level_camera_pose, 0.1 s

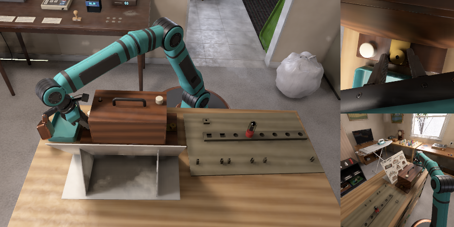R -301 909 802, 41 89 18, 39 0 -92, 37. Camera 954, 4 72 69, 100 -5 0
R425727450541589518539500408037

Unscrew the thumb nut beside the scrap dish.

R425727451543589486469500405037
